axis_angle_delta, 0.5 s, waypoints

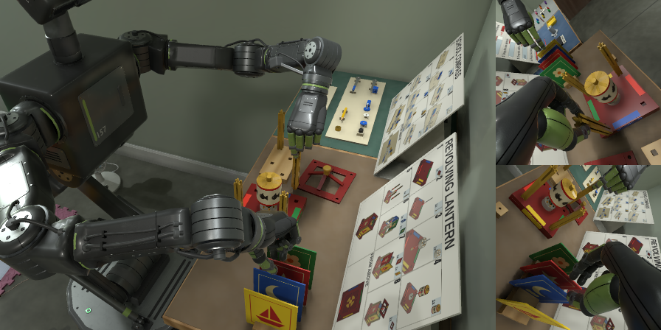R 615 -235 951, 31 0 -95, 0 100 0, 14, tips 14 32 124, 23 62 125, 6 61 125, -10 40 66, -21 39 59. L 561 77 950, 1 0 -100, -1 100 0, 3, tips 15 -33 124, 16 -58 125, 6 -45 63, -10 -42 56, -22 -42 51. Base. Camera 747 -643 1540, -30 70 -65, 92 38 -2

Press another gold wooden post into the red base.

right position: -0.1 0.0 0.0; gripper: 1.4; thumb: 0.0 0.0 0.0; index: 0.0 0.0 0.0; middle: 0.0 0.0 0.0; ring: 0.0 0.1 -0.1; little: 0.0 0.0 0.0
left position: 1.1 -2.5 -0.8; rotation: -0.20 0.98 -0.05 0.6; gripper: 0.0; thumb: 0.2 -1.1 -0.3; index: 0.2 1.0 -0.4; middle: 0.0 0.0 0.0; ring: 0.0 0.0 0.0; little: 0.1 0.1 0.0
base: 0.0 0.0 0.1
